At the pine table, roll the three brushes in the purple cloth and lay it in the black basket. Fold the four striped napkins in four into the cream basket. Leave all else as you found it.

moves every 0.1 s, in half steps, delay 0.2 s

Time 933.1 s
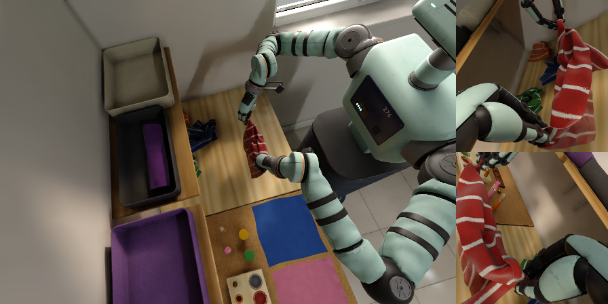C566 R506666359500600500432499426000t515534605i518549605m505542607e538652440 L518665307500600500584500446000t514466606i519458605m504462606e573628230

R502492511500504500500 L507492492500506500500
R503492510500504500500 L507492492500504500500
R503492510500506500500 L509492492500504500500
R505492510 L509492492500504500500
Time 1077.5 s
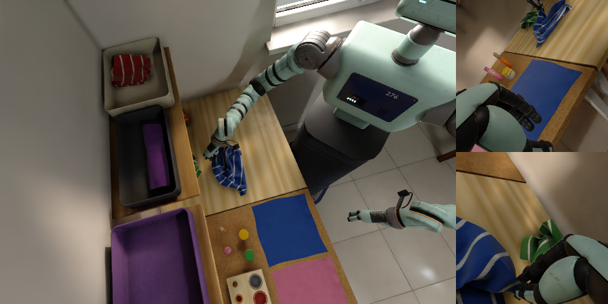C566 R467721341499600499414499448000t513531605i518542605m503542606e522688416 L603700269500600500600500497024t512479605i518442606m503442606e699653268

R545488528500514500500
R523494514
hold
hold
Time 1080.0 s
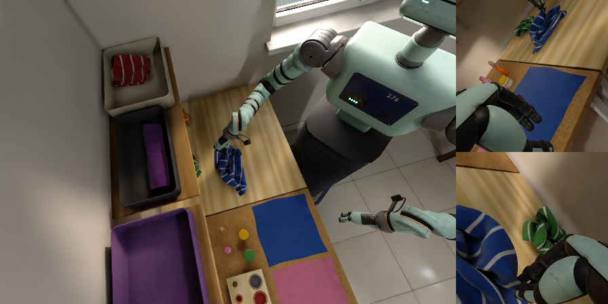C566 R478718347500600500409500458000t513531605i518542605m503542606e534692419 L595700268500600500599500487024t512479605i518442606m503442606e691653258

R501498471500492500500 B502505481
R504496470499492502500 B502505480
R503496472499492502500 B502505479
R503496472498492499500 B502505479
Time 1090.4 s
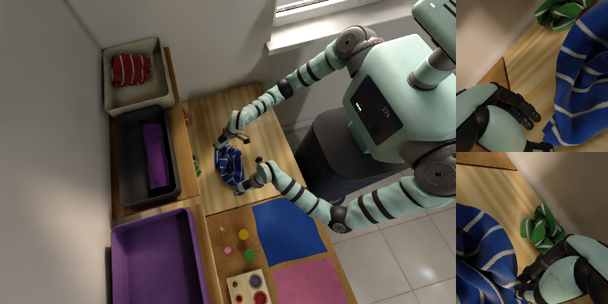C566 R478718348500600500409500460000t513531605i518542605m503542606e552685408 L500726303500600500593500537028t512481605i518440606m503440606e581686267

L500516500
L503516499
L503516499
hold
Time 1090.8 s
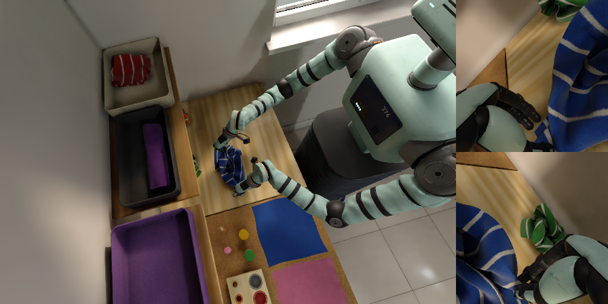C566 R478718349500600500409500460000t513531605i518542605m503542606e552685408 L498731303500600499589500545028t512481605i518440606m503440606e580686270

L503502499
Lt501500500
hold
hold
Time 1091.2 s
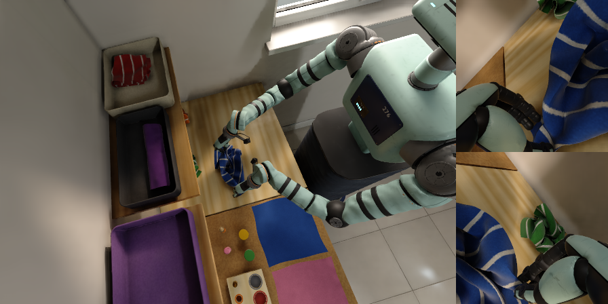C566 R478718349500600500409500460000t513531605i518542605m503542606e552685408 L498732303500600499590501545028t512481605i517441606m503441605e581686270

Lt501500499i500501499
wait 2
Li501500500
Lt500499500m500501500
Lt500495500i500502500m500502500
Lt501490498i499505499m500503499
Lt501490498i499506499m500503499
Lm500503499
Li500503500
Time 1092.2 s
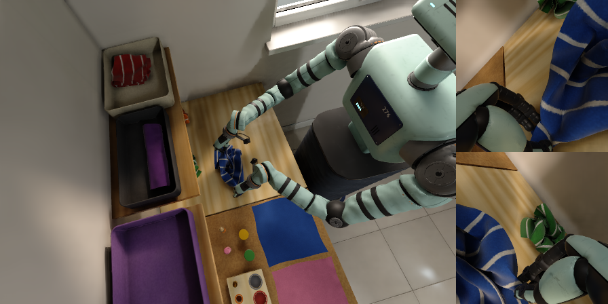C566 R478718349500600500409500460000t513531605i518542605m503542606e552685408 L498733303500600499590501545019t513475603i518444604m503443604e581686270

Lt500498500i500502500m500502500
Li500502500
Lt500498500i500502500m500502500
Li500502500m500502500
Lt500498500i500502500m500502500
Lm500502500
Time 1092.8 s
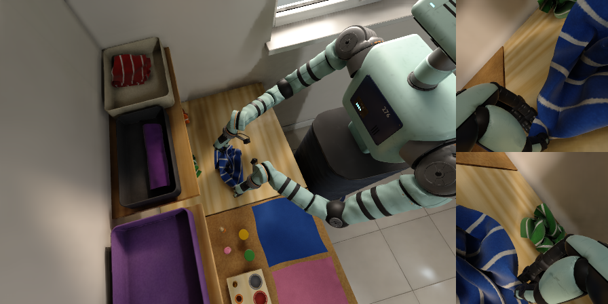C566 R478718349500600500409500460000t513531605i518542605m503542606e552685408 L498733303500600499590501545009t514469602i517449604m503447604e581686270

Lt500498500i500502500
Lt500498500m500502500
Lt500497500i500502500
Lm500502500
Li500503499
Lt500497499m500502500
Li500503499
hold
hold
Lm500501500
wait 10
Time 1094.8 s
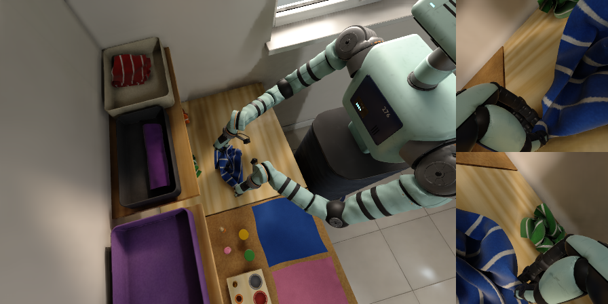C566 R478718349500600500409500460000t513531605i518542605m503542606e552685408 L498733303500600499590501545002t514467602i517452604m503452604e581686270

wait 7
L502498501
hold
L503496499
L503494499
Li500503500
L502496501t500497500
Lm500501500
Lt500496499i500503499
Li500504499m500502500
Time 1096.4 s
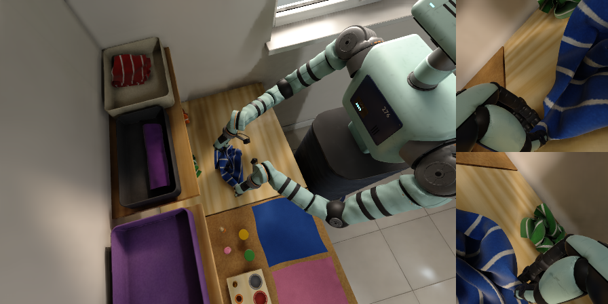C566 R478718349500600500409500460000t513531605i518542605m503542606e552685408 L498732303500600499590500545001t514466603i517453604m503452604e581686270

Lt500496499
L503496499
L501492498500502500500t500495498m500502499
L501486498500506500500
L501484498500506500500i500504498m500502499
L499482497500506500500
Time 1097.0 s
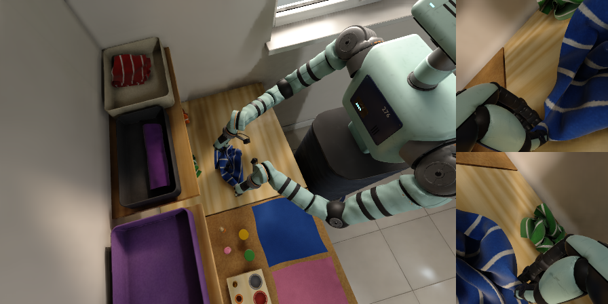C566 R478718349500600500409500460000t513531605i518542605m503542606e552685408 L498731303500600499590500543000t514466603i518453605m503453604e581686270

L497474497500508500500e490488486
L495466496500508500500
L494462494500508500500
L493462496500510500500
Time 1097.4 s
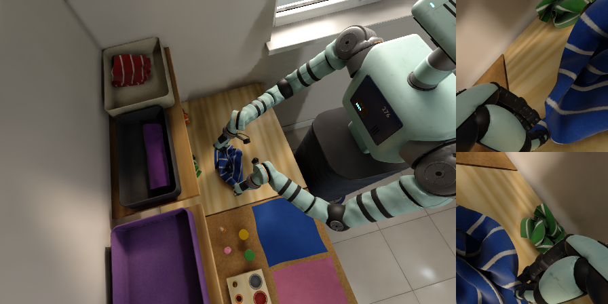C566 R478718349500600500409500460000t513531605i518542605m503542606e552685408 L497727302500600499592500538000t514466603i518453604m503454604e580685268

L493462496500510500500
L494464494500508500500
L497476497
L502490501500502500500
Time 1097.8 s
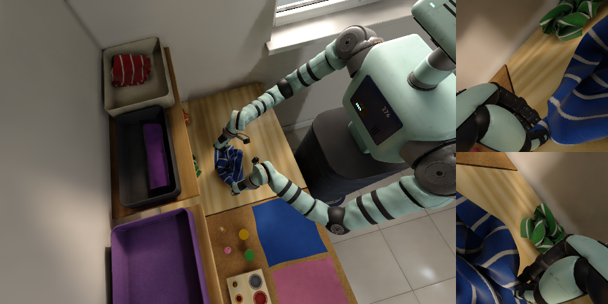C566 R478718349500600500409500460000t513531605i518542605m503542606e552685408 L495719301500600499595500532000t514466603i518453604m503454604e578683265

hold
hold
hold
hold
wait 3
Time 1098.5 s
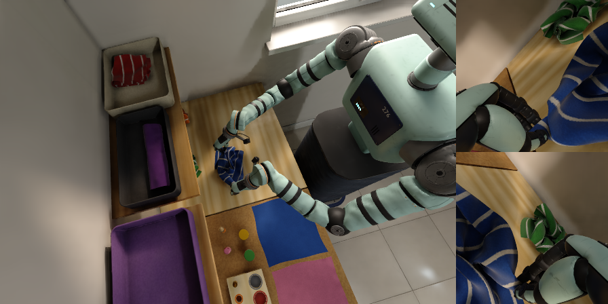C566 R478718349500600500409500460000t513531605i518542605m503542606e552685408 L495718301500600499595500530000t514466603i518453604m503454604e578682264

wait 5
R499470502499502502500 L493472496501502503500
R497444503498504506500 L486446491500506506500
R494436504497504508500 L486436491498506506500e482478485
R496436505498504506500 L488436492498506506500e479476487
R496438505498506506500 L485438493498506506500
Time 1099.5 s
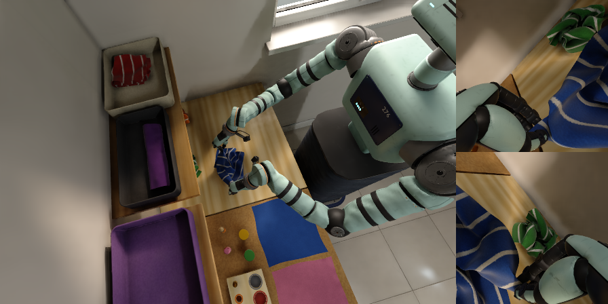C566 R477711349497600499408497461000t513531605i518542605m503542606e551685408 L493710300497600499596503528000t514466603i518453604m503454604e577680263

R497438503498506506500 L484438492498506506500
R493434502497504508500 L484434490497506508500
R487430500497502508500 L483430488499506510500
R485430499497502508500 L483430488499508508500
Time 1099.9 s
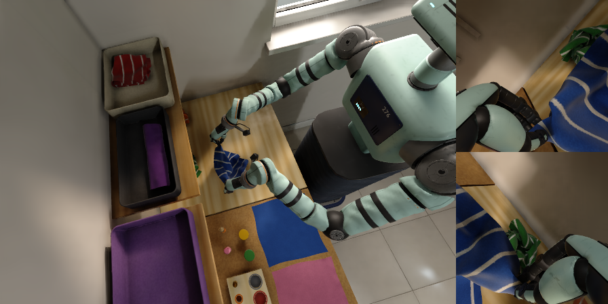C566 R475698350493600497407492465000t513531605i518542605m503542606e549683408 L489697298493600498597507523000t514466603i518453604m503454604e573676261

R485428499497504509500 L484430490497508508500
R487430500497504509500 L484430490497508509500e479468487
R487434502497502508500 L483432488499506510500e482466485
R487444500497502508500 L486444491499504508500e484474492
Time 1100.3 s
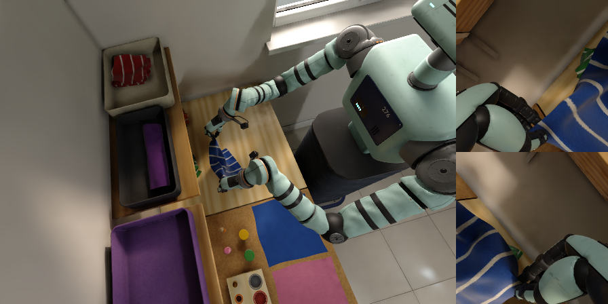C566 R471683350486599495407485467000t513531605i518542605m503542606e544679406 L484682295486599497597514517000t514466603i518453604m503454604e569670259

R490456499497502508500 L491456495500502506500e488480498
R494462500498500506500 L492462497500500506500e490484499
R494462500498500506500 L492460497497500508500
R492464499498500506500 L492462497498500506500
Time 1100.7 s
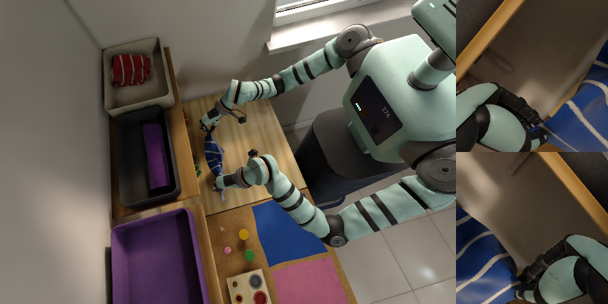C566 R468672350481598493407480469000t513531605i518542605m503542606e540674404 L481671294481598497597520515000t514466603i518453604m503454604e566665256

R492466499498500506500 L495466496500500506500
R497478501 L499478497
R502490501499500502500
L502496501
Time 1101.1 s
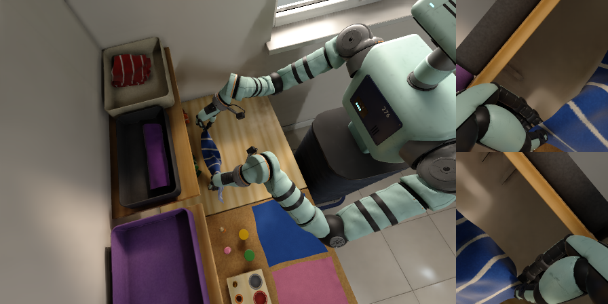C566 R466665349477597492408476469000t513531605i518542605m503542606e538671403 L479664293476597496596524514000t514466603i518453604m503454604e564661256

hold
R502498501
hold
hold
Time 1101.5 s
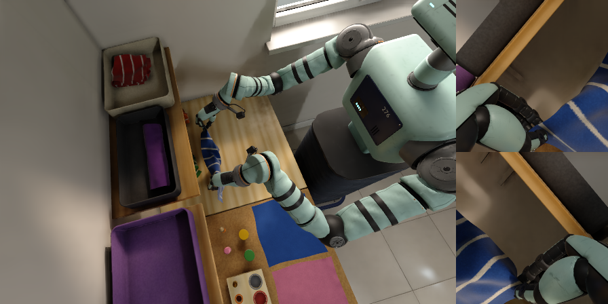C566 R466664349477597492408475469000t513531605i518542605m503542606e537671403 L479663293476597496596524514000t514466603i518453604m503454604e563661256

hold
hold
hold
hold
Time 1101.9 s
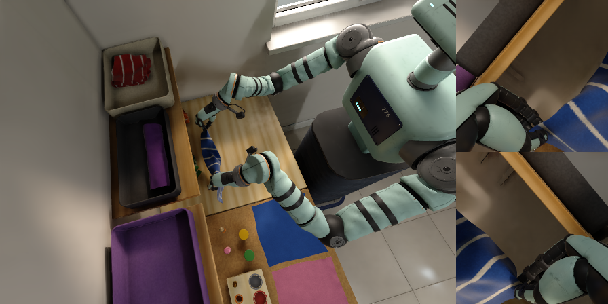C566 R466665349477597492408475469000t513531605i518542605m503542606e537671403 L479664293476597496596524514000t514466603i518453604m503454604e563661256

hold
hold
hold
hold
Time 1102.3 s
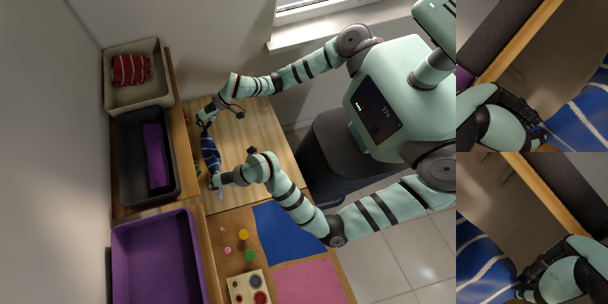C566 R466665349477597492408475469000t513531605i518542605m503542606e537671403 L479664293476597496596524514000t514466603i518453604m503454604e563661256

hold
hold
hold
hold
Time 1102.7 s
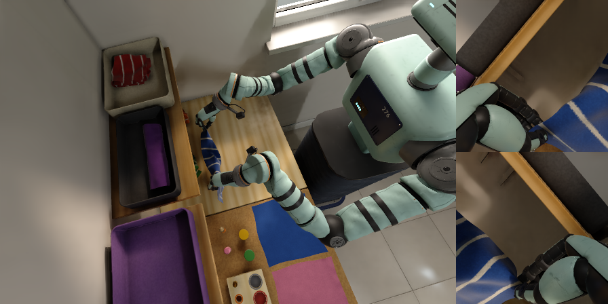C566 R466665349477597492408475469000t513531605i518542605m503542606e537671403 L479664293476597496596524514000t514466603i518453604m503454604e563661256

hold
hold
hold
hold
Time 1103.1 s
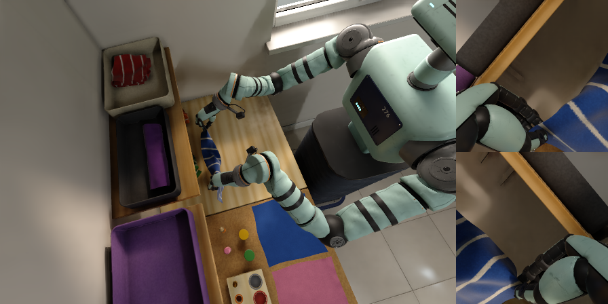C566 R466665349477597492408475469000t513531605i518542605m503542606e537671403 L479664293476597496596524514000t514466603i518453604m503454604e563661256

hold
hold
hold
hold
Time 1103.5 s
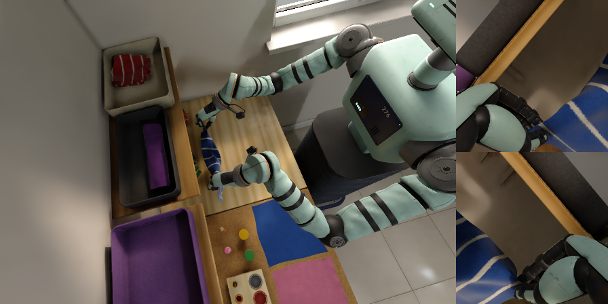C566 R466665349477597492408475469000t513531605i518542605m503542606e537671403 L479664293476597496596524514000t514466603i518453604m503454604e563661256

hold
hold
hold
hold
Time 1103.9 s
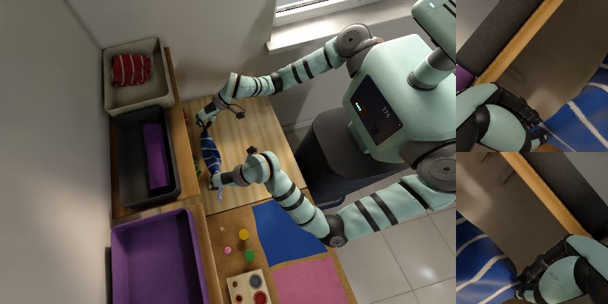C566 R466665349477597492408475469000t513531605i518542605m503542606e537671403 L479664293476597496596524514000t514466603i518453604m503454604e563661256

hold
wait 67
R513512504501500498500 L515512501501500498500
R525526508501500496500 L527528503499500496500
R531530508501500496500 L530528504499500496500
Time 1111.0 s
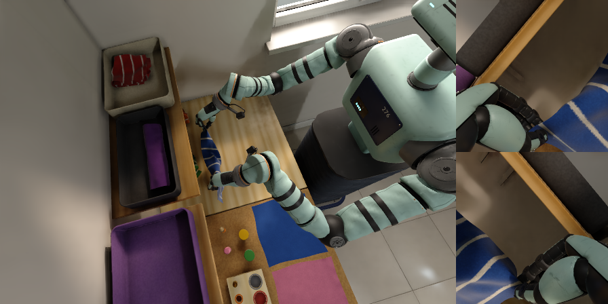C566 R466665350477597492408476469000t513531605i518542605m503542605e537671403 L479664293476597496596524514000t514466603i518453604m503454604e563661256

R531526508501500496500 L532526506501500496500
R531524508501500496500 L533524509501500496500
R533524507502500494500 L533524509502500494500
R537526508502500494500 L537528508500500494500
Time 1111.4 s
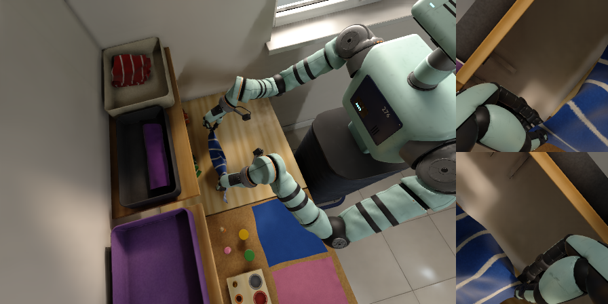C566 R472672352480598493407478469000t513531605i518542605m503542605e542676406 L486671294479598496597521515000t514466603i518453604m503454604e567666255

R541528510502500494500 L541528510500500494500
R545528509503500492500 L543528510501500492500
R545528509503500492500 L545528511501500492500
R541526510503500492500 L543526510502500494500
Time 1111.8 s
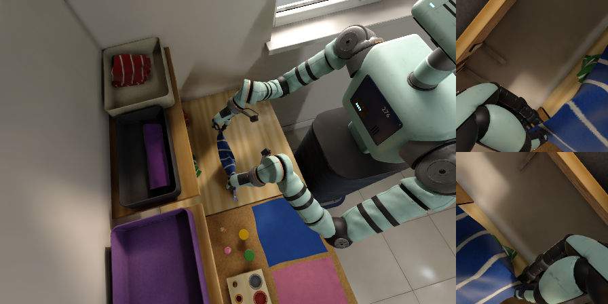C566 R479678353483598494407482469000t513531605i518542605m503542606e548682408 L493677296483598497597518515000t514466603i518453604m503454604e572672255

R539524511e521516513 L539526509502500494500e520518496
R537526510502500494500 L537526508501500492500e518516496
R537526508503500492500 L537526508501500492500
R537526508503500492500 L537524508500500494500
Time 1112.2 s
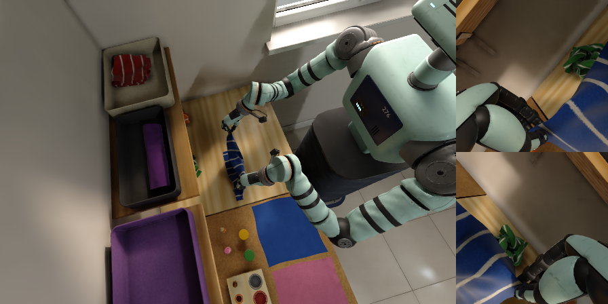C566 R490685356488599495406487468000t513531605i518542605m503542606e554687410 L503684298488599498598512515000t514466603i518453604m503454604e577677255

R537526508502500494500 L537526508500500494500
R537526508503500492500 L537528508501500492500
R535528508503500491500 L537530508501500492500
R535532508503500491500 L537530508501500492500
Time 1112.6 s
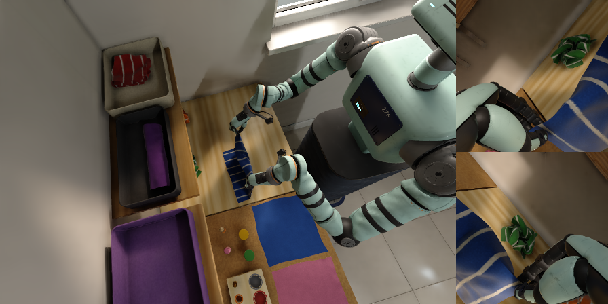C566 R498691358493600497405492468000t513531605i518542605m503542606e560691412 L511691300493600498599507515000t514466603i518453604m503454604e582682256

R535532508503500491500 L537530508503500491500
R537530508503500491500 L537530510503500491500
R537530508503500491500 L535530510501500490500
R533530509503500492500 L533530509501500490500
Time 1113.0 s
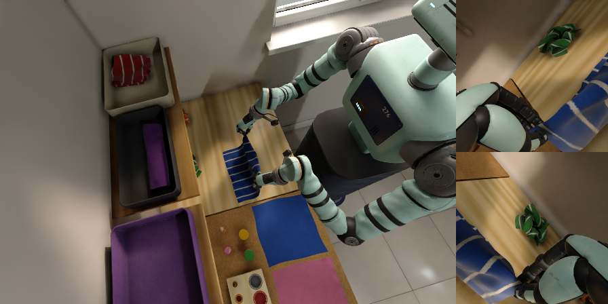C566 R506699360500600499405500468000t513531605i518542605m503542606e567694414 L519698302500600500599500515000t514466603i518453604m503454604e588686256

R529528508503500492500 L529530508501500490500e517508499
R528530505503500491500 L527530507501500492500e516506497
R528530505503500491500 L528530505501500492500
R527528507505500491500 L530528506501500490500
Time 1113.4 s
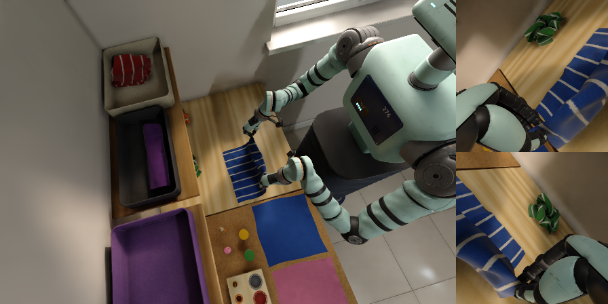C566 R513706361506600501405506468000t513531605i518542605m503542606e573696416 L526705304507600501599493515000t514466603i518453604m503454604e593689257

R525526506504498493500 L527524507501500490500
R518516504502498494500 L518514504
hold
hold
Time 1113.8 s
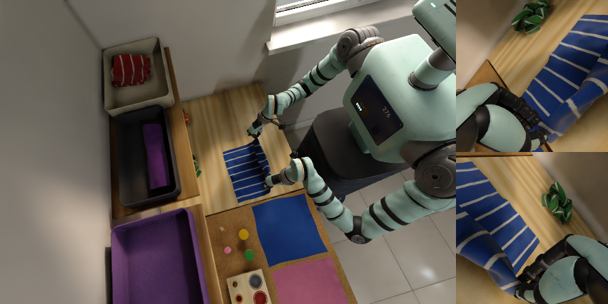C566 R518712363512599504406513468000t513531605i518542605m503542606e578697418 L532712305514599502598486515000t514466603i518453604m503454604e597691258

L500498500
hold
hold
R503496499
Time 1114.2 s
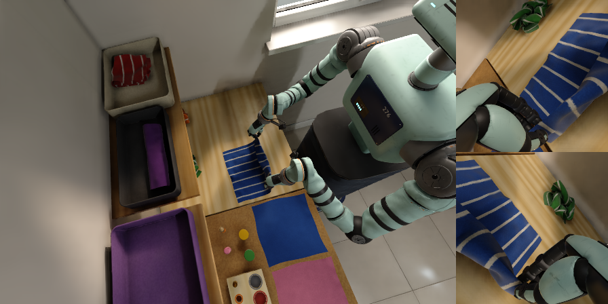C566 R519713363513599505406514468000t513531605i518542605m503542606e578698418 L532712305514599502598486515000t514466603i518453604m503454604e597692258

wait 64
R487494496498502506500 L489494496501498504500
R471490492497502508500 L473490493499498508500
R467488491497502508500 L467488491499496510500
R467488491497502509500 L469488492499496510500
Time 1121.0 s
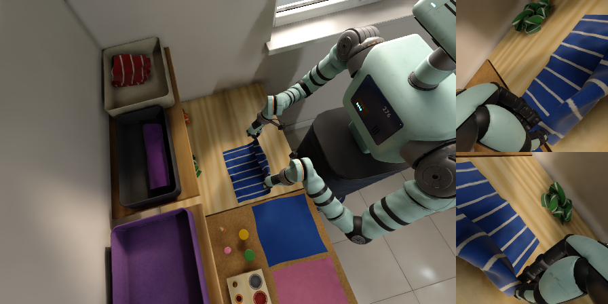C566 R516712362511599504406511468000t513531605i518542605m503542606e578697417 L530711305512599502598488516000t514466603i518453604m503454604e597691257

R469492492497500509500 L472494490497498509500
R473498493497500509500 L473498491497498509500
R475500494497502509500 L475500492499498510500
R475500494497502509500 L475502494499498510500
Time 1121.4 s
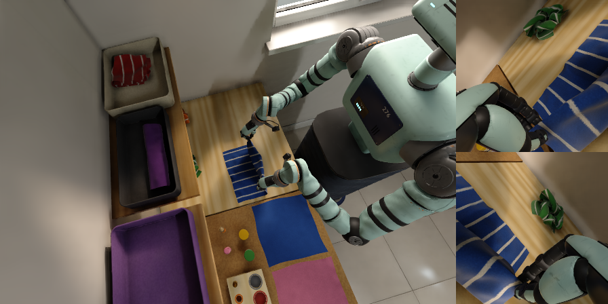C566 R508711360505600502405505469000t513531605i518542605m503542606e573696417 L522710303505600500598495518000t514466603i518453604m503454604e594689257

R473502493497500509500 L475502494499498510500
R473504493497500509500 L475502494499498510500
R475506494497500509500 L475506494499498508500e488490492
R475510492497502509500 L477510494499498508500e488490492
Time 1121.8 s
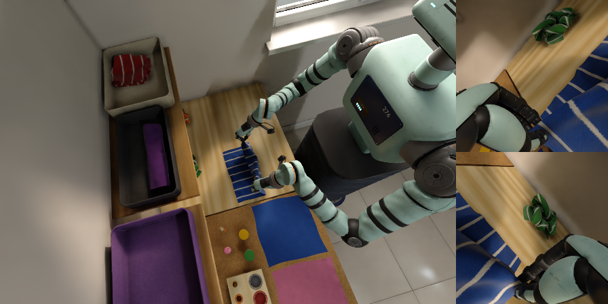C566 R502712358498600499405498470000t513531605i518542605m503542606e570695417 L516711301498600499598502520000t514466603i518453604m503454604e592688255

R475512492497502508500 L479512495497498508500
R477514494497500508500 L479512493497498508500
R478514497497500508500 L479512493499498508500
R477512494497502508500 L479514493499498508500
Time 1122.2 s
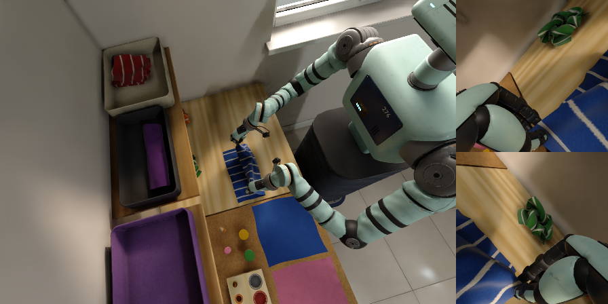C566 R496715356492600498405492471000t513531605i518542605m503542606e568694417 L510714300492600498597508521000t514466603i518453604m503454604e589686254

R475516492497502508500 L479518493499498508500
R475520492497500508500 L477522492497498508500
R477524494497500508500e489494501 L477524494497496508500
R479524495497502508500e490494499 L479524495499496508500
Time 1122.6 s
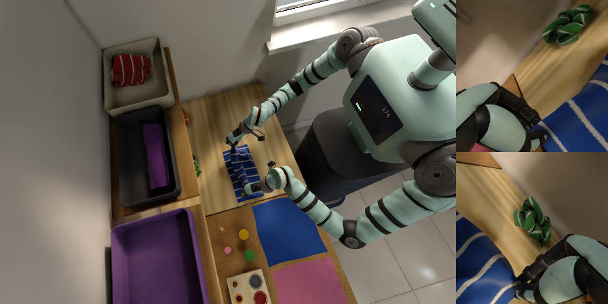C566 R490719355487599496405486471000t513531605i518542605m503542606e566693417 L505719298487599497596514523000t514466603i518453604m503454604e588685254

R481520494497502508500 L484520497500498506500
R487516496498500506500 L489518496498498506500
R491514497498500506500 L491516497498496506500
R491514497499502504500 L492512497
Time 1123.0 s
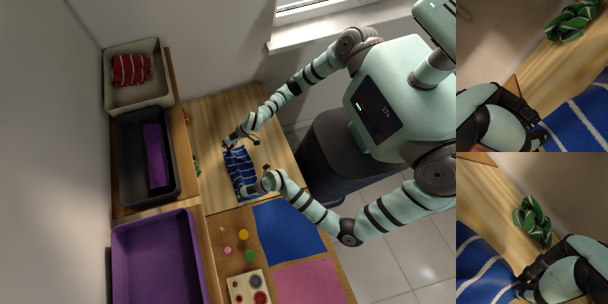C566 R484725353482598495406481472000t513531605i518542605m503542606e564692416 L500724297482598495595518525000t514466603i518453604m503454604e587685256

R494508498499502502500 L496506499
L500500500499500502500
hold
hold
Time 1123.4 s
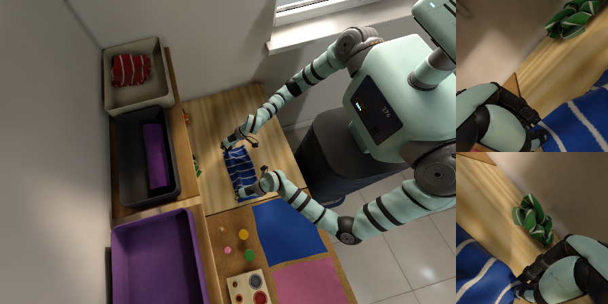C566 R482728353480598494406479473000t513531605i518542605m503542605e564692415 L498727296480598494594520526000t514466603i518453604m503454604e586685257

hold
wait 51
R502504501501500496500 L501504498501500496500
R502512501503500492500 L501512498503500492500
R502516501503500492500 L503514499503500492500
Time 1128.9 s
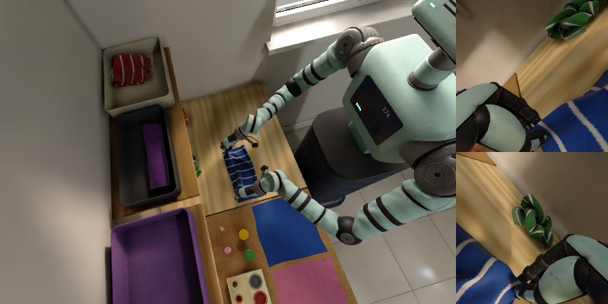C566 R482728353480598494406479473000t513531605i518542605m503542605e564692415 L498727296480598494594521526000t514466603i518453604m503454604e586685257

R504514501501500492500 L503514499503500492500
R504506499 L502508501
L502500501
R502498501
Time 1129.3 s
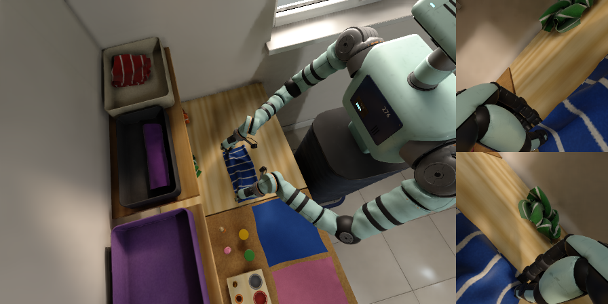C566 R483732353486599496405485473000t513531605i518542605m503542605e563692414 L498731296486599496595515526000t514466603i518453604m503454604e585685258

hold
Rm501496498 Li499504499
Rt501507497i499498499m501501499 Lt499500500i499500500m500498500
Rt500497499i499509501m500510500 Lt499508502i500494501m500492501
Rt500490499i499515501m500512499 Lt499513502i500489501m500488501
Rt500488500i500516500m500515500 Lt499513502i500489501
